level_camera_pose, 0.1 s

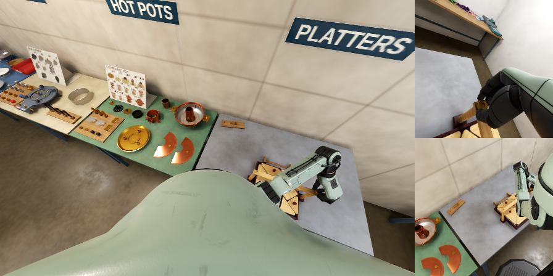R 589 774 152, 1 100 0, 44 -1 -90, 17, tips 19 39 148, 31 75 150, 8 76 149, -14 52 67. Base. Camera 1774, 0 85 53, 100 0 0
R647694288501600500544499410017t500500500i500500500m500500500r500500500 B500500500

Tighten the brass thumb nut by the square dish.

R647694288500600500524500403002t503522492i498488496m499490496
